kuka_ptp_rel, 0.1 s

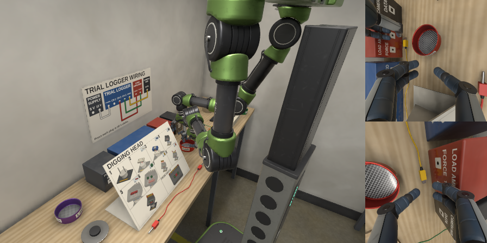R joints -17 16 74 2 -108 9, 559 -83 84, 37 3 -93, 92 14 37, 24, tips 0 -21 145, 12 20 146, -12 20 146. L joints -34 -11 107 16 -95 32, 396 -8 109, 52 -23 -82, -85 -9 -51, 30, tips 0 24 145, 12 -23 147, -12 -23 147. Torso joints 816. Base. Camera -225 757 766, 58 -66 -47, -74 -67 4

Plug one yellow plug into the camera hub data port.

R: PTP_REL {A1 -0.27, A2 0.62, A3 -1.20, A4 -0.18, A5 0.23, A6 -0.29}
R: GRIP(24.7)
L: GRIP(29.9)
